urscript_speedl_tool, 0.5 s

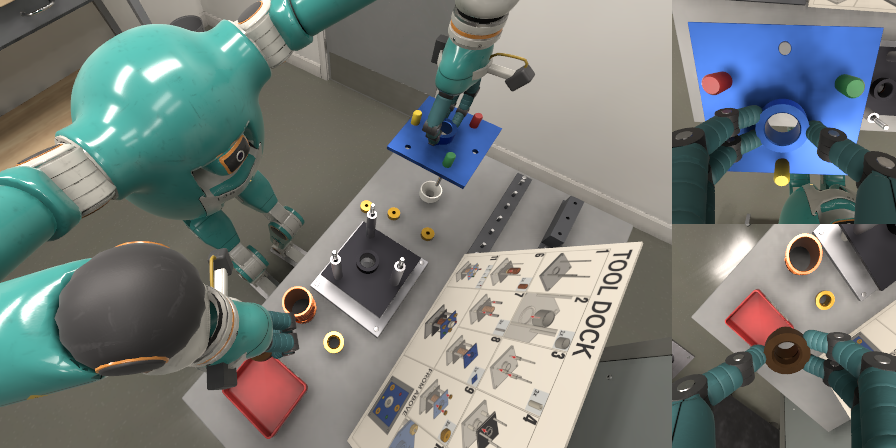R -122 408 44, 2 100 1, 97 -2 22, 27, tips 0 -22 144, 12 23 146, -12 22 146. L 151 376 370, 0 100 0, -61 0 -79, 34, tips 0 26 144, 12 -25 146, -12 -25 146. Base. Camera 634, -5 88 47, 100 6 0

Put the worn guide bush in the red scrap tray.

speedl(in_tool([-0.082, -0.111, 0.130, -0.01, -0.01, 0.36]), a=5) # right
rq_move(230) # right
set_thumb([0.000, 0.000, 0.000]) # right
set_index([0.000, 0.000, 0.000]) # right
set_middle([0.000, 0.000, 0.000]) # right
speedl(in_tool([0.000, 0.000, 0.000, 0.00, 0.00, 0.00]), a=5) # left
rq_move(217) # left
set_thumb([0.000, 0.000, 0.000]) # left
set_index([0.000, 0.000, 0.000]) # left
set_middle([0.000, 0.000, 0.000]) # left
set_base([0.000, 0.000, 0.000])
